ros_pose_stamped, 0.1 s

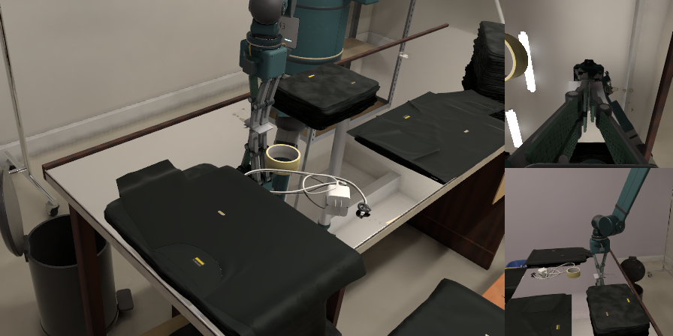R 683 420 774, 0 0 -100, 0 -100 0, 2. Camera 1619 1313 1471, -60 -58 -55, -72 69 7
pose: {position: {x: 0.6827, y: 0.4201, z: 0.7737}, orientation: {x: 1.000, y: -0.001, z: -0.002, w: 0.001}}
gripper: {position: 0.0022}

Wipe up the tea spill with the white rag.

pose: {position: {x: 0.6901, y: 0.4186, z: 0.7707}, orientation: {x: 1.000, y: -0.001, z: -0.001, w: 0.001}}
gripper: {position: 0.0000}
